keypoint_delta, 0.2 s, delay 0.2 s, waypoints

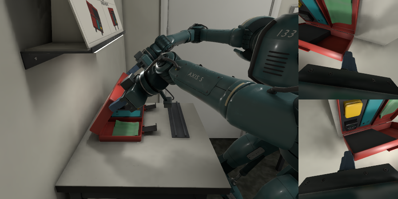R -99 241 782, -76 61 -23, 17 -15 -97, 0. L -104 240 479, -75 61 27, -22 15 -96, 0. Base. Camera 378, 0 42 91, 100 1 0

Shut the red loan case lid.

R507503497500501500502499492 L507503502500501499502500507 B500500500
